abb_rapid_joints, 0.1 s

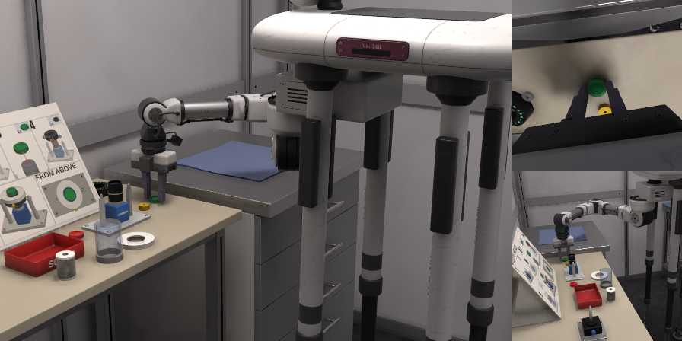R joints 63 91 -88 115 -88 91 -44, 685 -38 19, 1 1 -100, -99 -11 -1, 34. Torso joints 594. Base. Camera -526 1405 644, 51 -81 -29, -85 -53 0
MoveAbsJ [62.7,91.1,-87.9,115.1,-88.2,90.9,-44.0], vmax, fine, tool0;
g_MoveTo 33.9;
Set_torso [593.6];
Set_base [0.0,0.0,0.0];

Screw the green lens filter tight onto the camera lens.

MoveAbsJ [62.7,92.6,-85.4,115.0,-85.7,92.5,-54.4], vmax, fine, tool0;
g_MoveTo 29.0;
